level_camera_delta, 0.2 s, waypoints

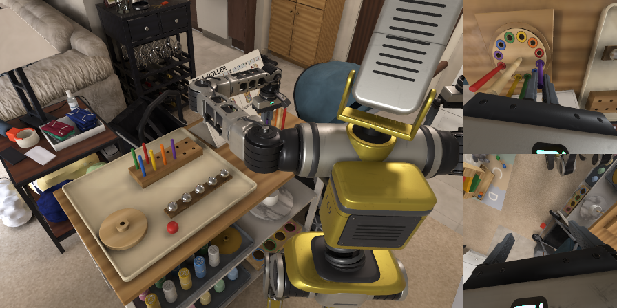R 664 564 761, 0 100 0, -100 0 3, 110. L 137 714 970, 0 100 0, -89 0 -45, 12. Base. Camera 858, 0 67 74, 100 0 0

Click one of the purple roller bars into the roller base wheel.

R500500500 L500500499500499500506 B500500500
